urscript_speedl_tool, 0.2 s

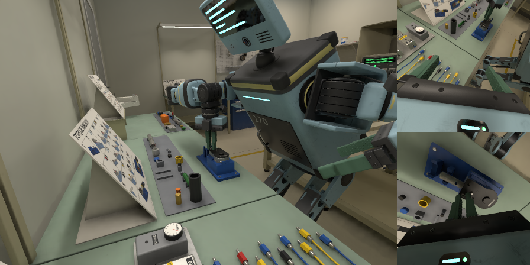R 35 281 747, -1 100 1, 88 1 -48, 10. L 253 173 352, -57 58 59, 72 0 69, 110. Base. Camera 368, -2 28 96, 100 6 0

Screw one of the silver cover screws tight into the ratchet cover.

speedl(in_tool([0.000, 0.000, 0.000, 0.00, 0.00, 0.00]), a=5) # right
rq_move(255) # right
speedl(in_tool([0.000, 0.000, 0.000, 0.00, 0.00, 0.00]), a=5) # left
rq_move(0) # left
set_base([0.000, 0.000, 0.00])
